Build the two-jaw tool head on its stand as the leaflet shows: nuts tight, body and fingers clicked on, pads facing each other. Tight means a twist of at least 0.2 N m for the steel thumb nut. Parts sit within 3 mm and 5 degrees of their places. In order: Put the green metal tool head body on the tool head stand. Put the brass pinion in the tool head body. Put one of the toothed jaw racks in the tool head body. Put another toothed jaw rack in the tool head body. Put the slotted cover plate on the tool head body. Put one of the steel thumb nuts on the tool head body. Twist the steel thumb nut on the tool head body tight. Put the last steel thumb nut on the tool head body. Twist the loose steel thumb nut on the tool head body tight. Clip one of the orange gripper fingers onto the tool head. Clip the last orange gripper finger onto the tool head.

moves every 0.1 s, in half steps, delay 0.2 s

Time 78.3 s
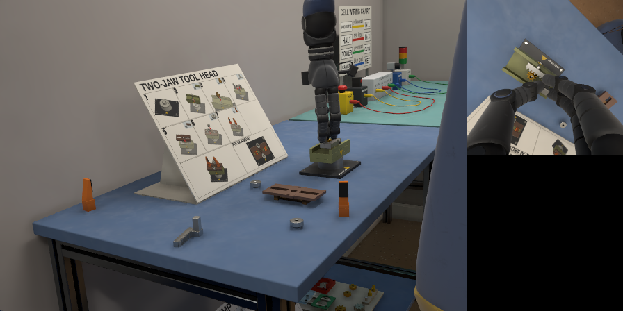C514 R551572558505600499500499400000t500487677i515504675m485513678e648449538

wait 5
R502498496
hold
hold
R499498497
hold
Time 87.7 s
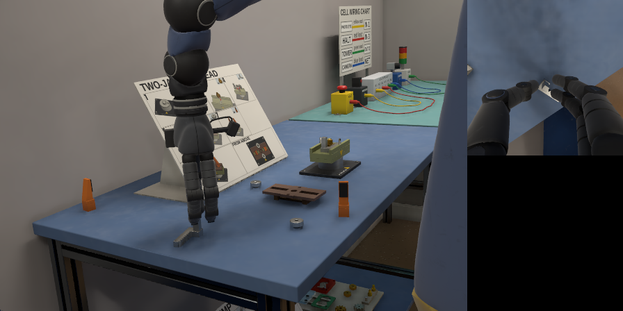C514 R478586474500600500521500402023t500477677i515522678m485522678e566456519

R498506495
R499502497
hold
hold
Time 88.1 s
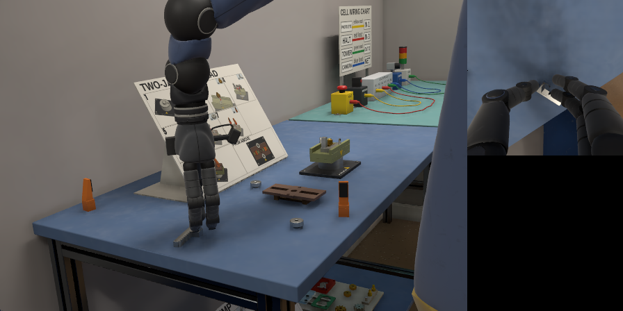C514 R478589474500600500521500402023t500477677i515522678m485522678e565458520

hold
Rt500505500i500496500m500496500
hold
Rt500505500i500496500m500496500
Rt500505500i500496500m500496500
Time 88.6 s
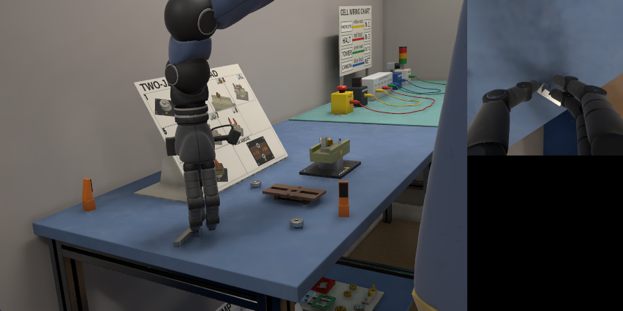C514 R478589474500600500521500402020t500479677i515521678m485521678e565458520

Rt500505500i500496500m500496500
Rt500505500i500496500m500496500
Rt500505500i500496500m500495500
Rt500505500i500496500m500495500
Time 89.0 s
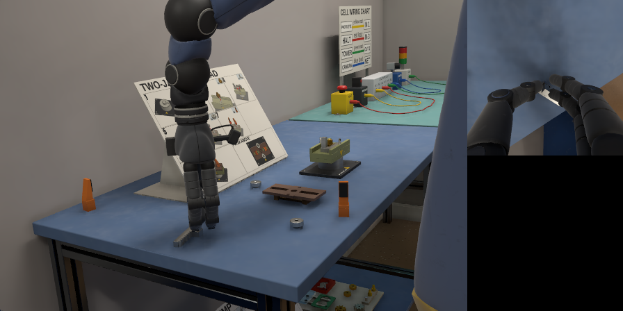C514 R478589474500600500521500402009t500485677i515516678m485516678e565458520

Rt500500499i500496500m500501500
Rt500499499i500495500
Ri500495500m500501499
Ri500495500
Rt500503499i500499499m500496499
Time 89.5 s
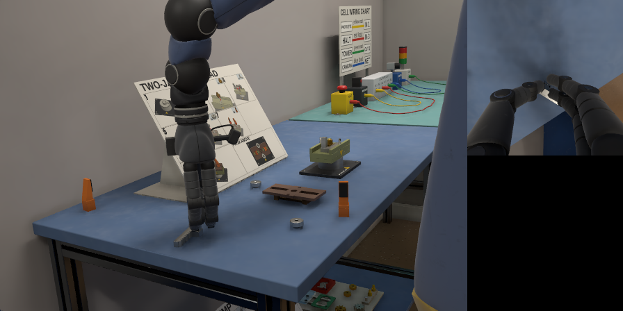C514 R478589474500600500521500402005t500486677i515511678m485516678e565458520

Rt500507498i500498498m500494498
Rt500510496i500496497m500491497
hold
Rt500507497
